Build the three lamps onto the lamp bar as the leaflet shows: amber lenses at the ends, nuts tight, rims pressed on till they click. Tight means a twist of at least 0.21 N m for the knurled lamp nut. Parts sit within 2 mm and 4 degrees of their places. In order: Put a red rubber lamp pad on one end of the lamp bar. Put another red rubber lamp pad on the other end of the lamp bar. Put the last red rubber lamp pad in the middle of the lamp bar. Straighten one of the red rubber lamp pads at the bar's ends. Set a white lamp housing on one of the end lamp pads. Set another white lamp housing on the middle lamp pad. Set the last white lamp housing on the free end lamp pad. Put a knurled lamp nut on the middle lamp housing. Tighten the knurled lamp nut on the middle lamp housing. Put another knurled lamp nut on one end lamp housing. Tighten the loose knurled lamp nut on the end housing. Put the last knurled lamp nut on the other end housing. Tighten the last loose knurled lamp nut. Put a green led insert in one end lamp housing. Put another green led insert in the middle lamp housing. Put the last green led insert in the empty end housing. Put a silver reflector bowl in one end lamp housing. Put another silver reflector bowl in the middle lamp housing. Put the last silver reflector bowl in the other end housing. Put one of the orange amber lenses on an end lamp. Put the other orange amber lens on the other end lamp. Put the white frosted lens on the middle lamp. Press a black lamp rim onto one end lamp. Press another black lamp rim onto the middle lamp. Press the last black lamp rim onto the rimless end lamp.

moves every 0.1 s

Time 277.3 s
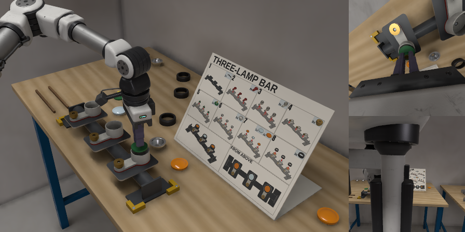C533 R477648449500600500463500593011e402577498

R500501500
R500502500
R500503500
R500503500
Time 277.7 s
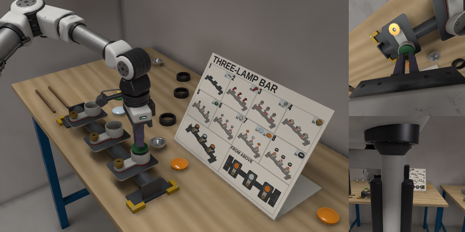C533 R477649449500600500463500593011e402578498

R500505500
R500508500
R500509500
R500509500
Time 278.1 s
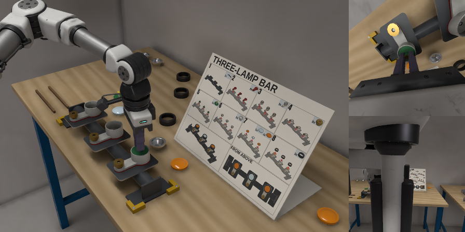C533 R477652449500600500463500593011e402579498

R500509500
R500509500
R500507500
R500505500
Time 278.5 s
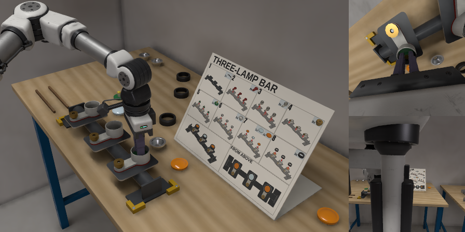C533 R477656449500600500463500593011e403581498

R500503500
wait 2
R500500500500500500514
R500500500500500500506
hold
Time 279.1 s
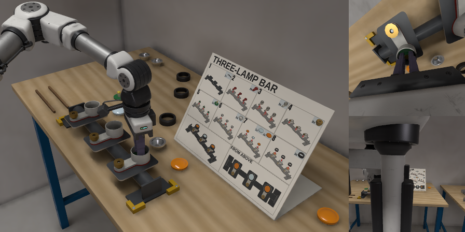C533 R477656449500600500463500593013e403581498

hold
hold
hold
hold
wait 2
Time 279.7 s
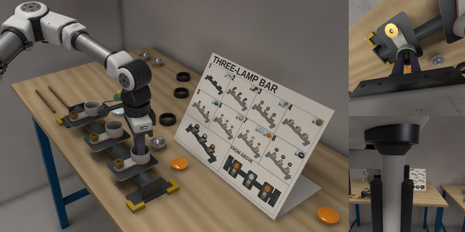C533 R477656449500600500463500593017e403581498

R500491500500499500500
R499482502500499500519
R498478508500496500500
R497478514500493500500
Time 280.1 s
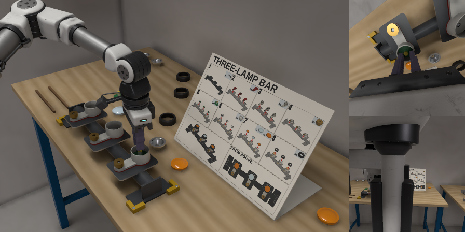C533 R477650450500600500461500592017e401578498

R495480525500489500500
R492484534500486500500
R491490539500484500500
R491495541500483500500
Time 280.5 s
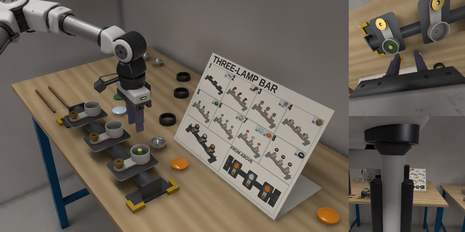C533 R473643464500600500443500582036e390575499

R491499540500483501500
R491501539500484501500
R492501536500487500500
R493501531500490500500
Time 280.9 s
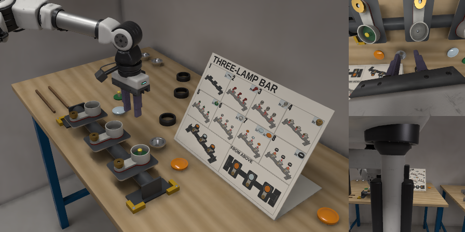C533 R469643480500600499426500567036e381575499

R495501525501493500500
R496500518501496500500
R498500510500498500500
hold
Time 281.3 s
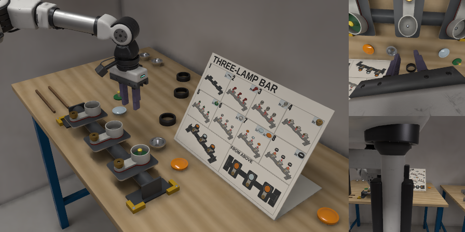C533 R467643489500600500421500561036e378576499

R500500500
hold
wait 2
B503501500
B511502500
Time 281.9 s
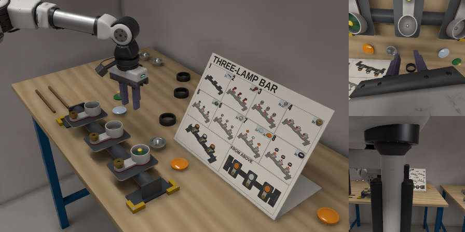C533 R467643489500600500421500561036e378576500

B523503500
B535505500
B545506500
B553508500
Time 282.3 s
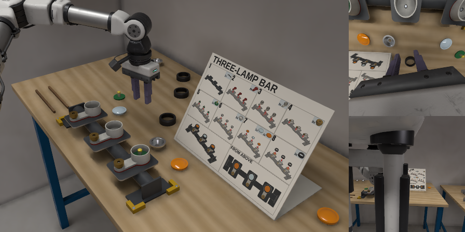C533 R477643499500600500421500561036e388576510

B559509500
B563509501
B564509501
B563509500
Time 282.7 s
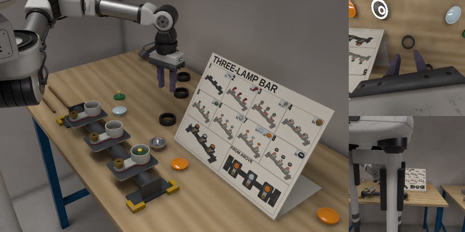C533 R496643518500600500421500561036e407576529

B560508500
B555508500
B547507500
B538506500
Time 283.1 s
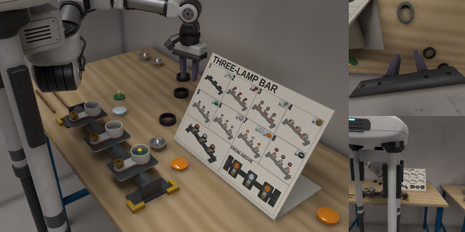C533 R514643536500600500421500561036e424576546

B527504500
B516502500
hold
hold
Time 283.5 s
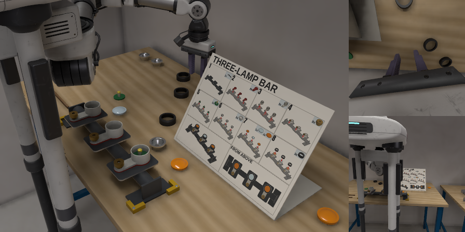C533 R520643542500600500421500561036e430576552

hold
hold
hold
hold
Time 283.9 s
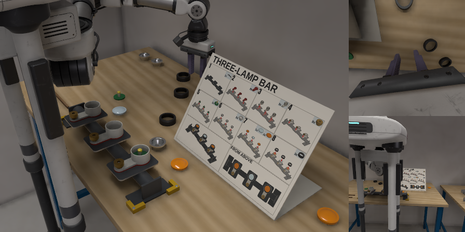C533 R519643541500600500421500561036e430576552

hold
R507496494
R516492488
R526487482500499500500
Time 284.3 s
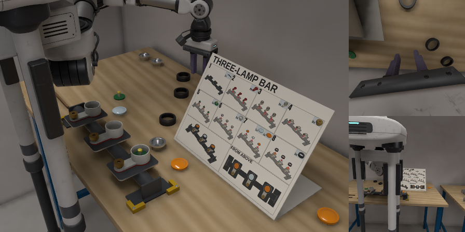C533 R522641539500600500421500561036e433575552

R533485478500497500500
R540484475500495500500
R544484475500493500500
R547487476500491500500
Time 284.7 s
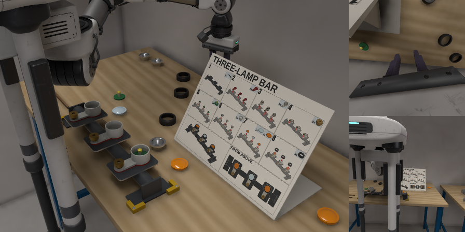C533 R539634529500600500417500555036e451572549

R548492477500489500500
R548499476500486500500
R547504475500484500500
R542510473501482499500
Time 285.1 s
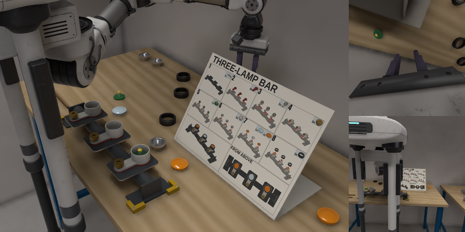C533 R560633518499600499407499537036e473572542

R536514472501481499500
R529517472500480499500
R524519473500480499500
R520522475500480500500
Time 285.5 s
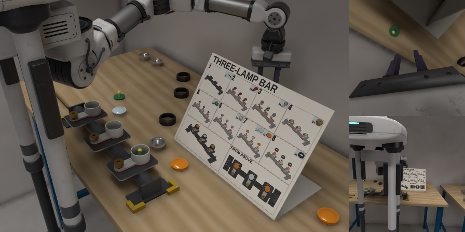C533 R574640506500600500400500508036e488575534

R517525476500481500500
R515528478500481499500
R512532481500481500500
R509533486500483500500
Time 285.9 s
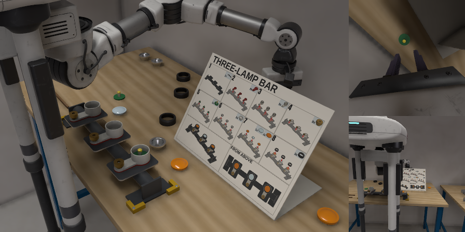C533 R581654496499600500403499476036e498582527

R506532490500485499500
R503527495500489499500
R501521498500493500500
R500511499
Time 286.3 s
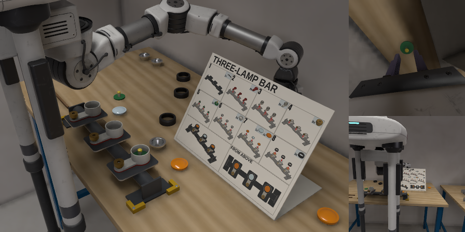C533 R582664494500600500407500463036e500586526

hold
R500500500
hold
Re500496499
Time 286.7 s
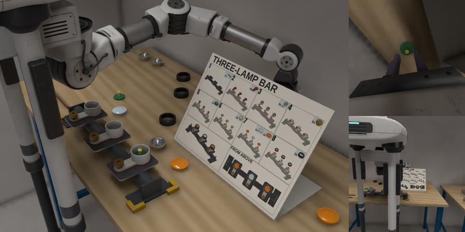C533 R582665494500600500407500462036e500587526

Re502483494
R499500500e504471488
Re504468485
R500500500e505470482
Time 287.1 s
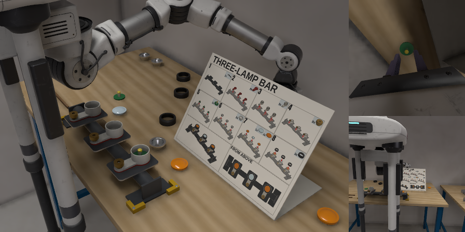C533 R582665494500600500407500462036e501577522

R500500500e505471480
Re505474479
R500500501500499500500e505476477
Re506479476
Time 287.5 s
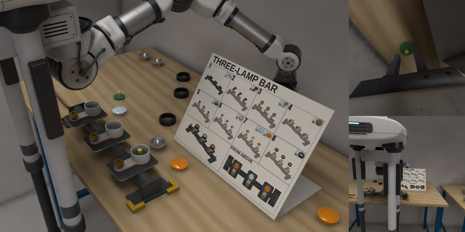C533 R582665494500600500408500462036e504565512

Re506481476
Re505485479
hold
hold
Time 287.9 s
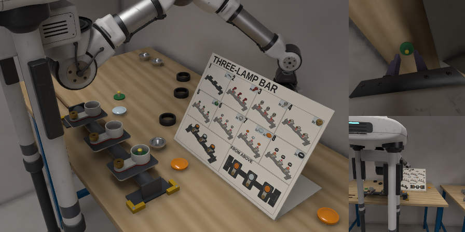C533 R582665494500600500408500462036e506559504

hold
hold
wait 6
R500508499
R500516499e503513506
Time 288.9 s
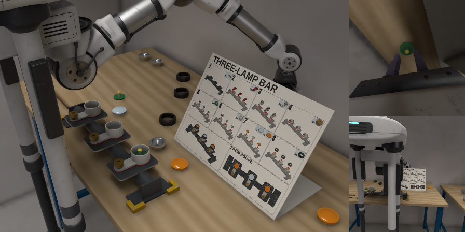C533 R582667494500600500408500462036e506560505

R500518499e503516509
R500515500e502512507
R500508500e501506503
hold
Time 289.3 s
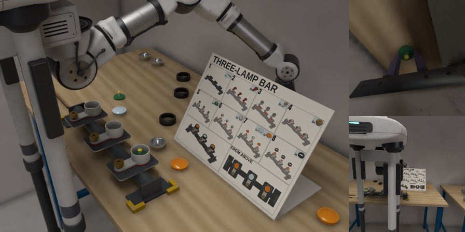C533 R582673494500600500408500462036e507565507

hold
R500500499500500500464
hold
hold
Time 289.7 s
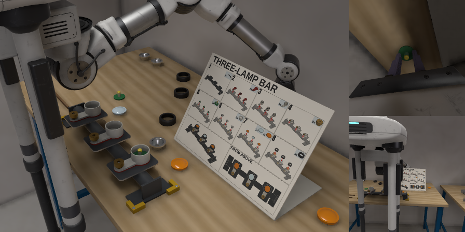C533 R582673493500600500408500462022e507565507

hold
hold
hold
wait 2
R500490500e496497504
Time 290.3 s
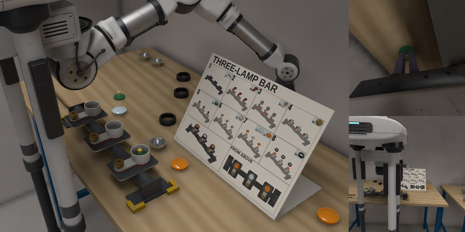C533 R582673493500600500408500462011e507565507

R500480500e492495509
R500476501e491495510
R500479500e492496509
R500487500e496498506
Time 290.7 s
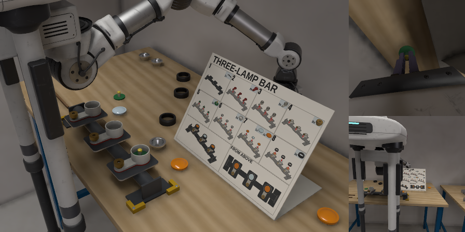C533 R582663493500600500408500462011e504563511

hold
hold
hold
R500491499500502500500e496499504
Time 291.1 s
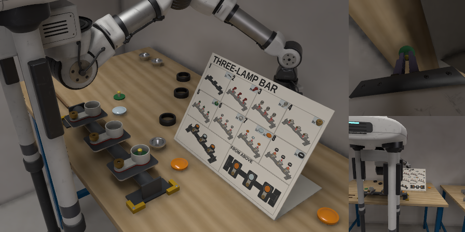C533 R582662493500600500407500462011e504563512

R499480497500505500500e493498508
R497469495500507500500e489498513
R496461494500509500500e488499516
R496454492500511500500e488500516
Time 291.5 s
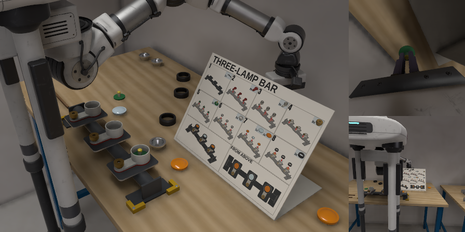C533 R581648491500600500404500473011e499562517

R495450490500512500500e489502514
R494449489500512500500e492504512
R493449487500512501500e495506509
R492450485500512501500e499508506
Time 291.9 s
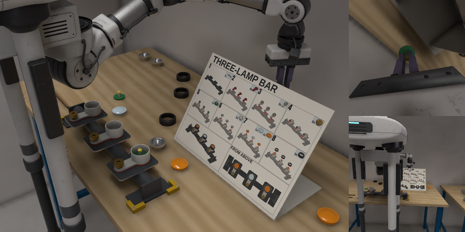C533 R578625486500600500400500491011e495563522

R490451483500512500500e501507503
R488454479500512500500e501497497
R485458474500512501500
R482465467500511501500
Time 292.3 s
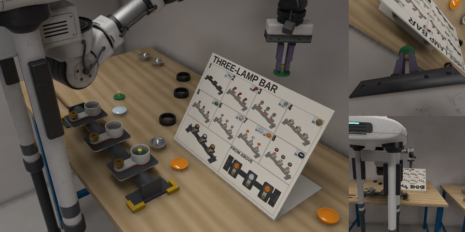C533 R572606476500600500400500509011e495562521

R479474462500511501500e503493492
R477488459500511500500e507504495
R476500457500510500500
R476512457500509501500
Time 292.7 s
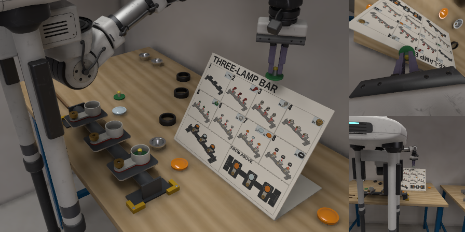C533 R563602458500600501403500524011e497561519

R476520458499509501500
R478529461499509500500
R480534465500508500500
R482538469500507500500
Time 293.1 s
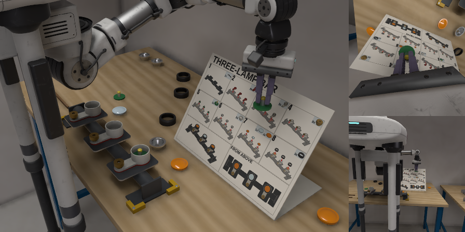C533 R554615441500600501407500536011e501564515

R484539473499506500500
R488536478499505500500
R490532483500504501500
R493526488500503500500
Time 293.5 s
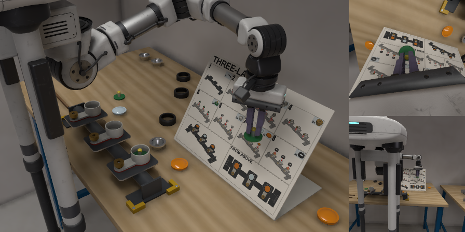C533 R548632432500600500410500543011e507572512

R495519492
R498510496
hold
R500500500
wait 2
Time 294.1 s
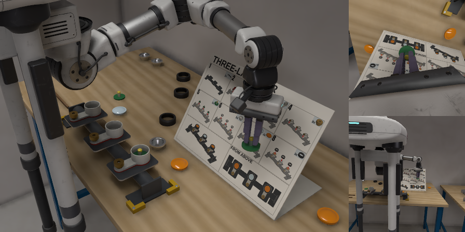C533 R548634431500600500410500544011e508573512

B499502500
B498506500
B496510500
B495514500
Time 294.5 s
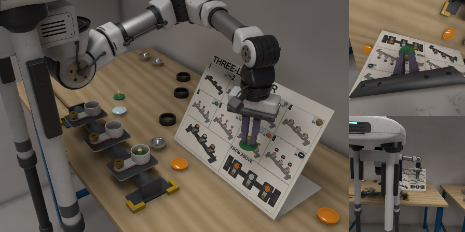C533 R546634432500600500410500544011e506573513

B494518500
B493522500
B492525500
B491528500
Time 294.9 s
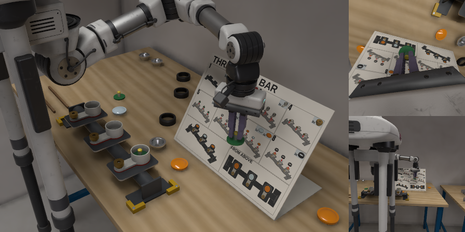C533 R538634437500600500410500544011e498573519

B490531500
B489534500
B488537500
B488539500
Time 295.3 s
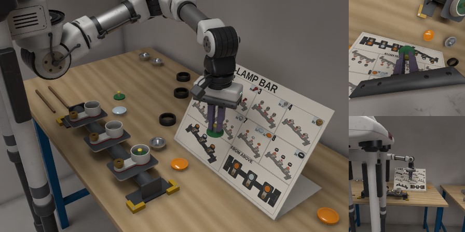C533 R525634446500600500410500544011e485573527

B487541500
B486542500
B486543500
B486544500
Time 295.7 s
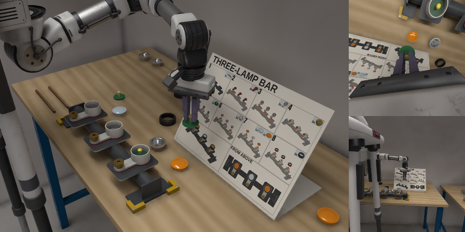C533 R510634457500600500410500544011e469573538

B486544500
B486544500
B486543500
B486542500
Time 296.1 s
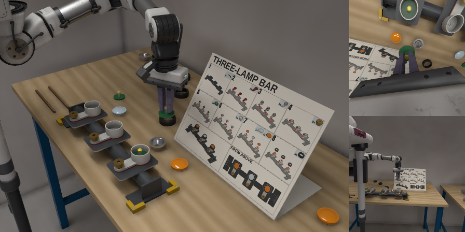C533 R493634469500600500410500544011e453573550

B487541500
B487540500
B488538500
B489536500
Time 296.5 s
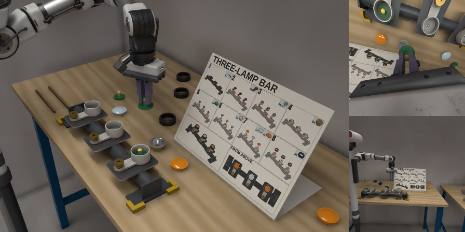C533 R478634480500600500410500544011e438573561

B490533499
B490530499
B491526500
B492523501
